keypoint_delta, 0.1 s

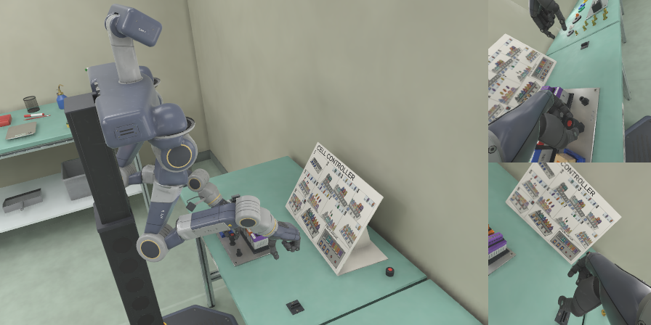R 43 843 939, 0 100 0, 89 0 46, 26, tips 15 19 124, 15 75 126, 6 43 74, -10 40 66, -21 39 60. L -134 937 1151, 2 100 1, -89 1 46, 10, tips 15 -30 124, 15 -64 126, 6 -45 63, -10 -43 57, -21 -41 52. Base. Camera 986, -5 49 87, 100 9 0

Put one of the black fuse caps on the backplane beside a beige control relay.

R500500500t500500500i500500500m500500500r500500500l500500500 L500503500508499496490499505t500492498i501509498m500500500r500500500l500500500
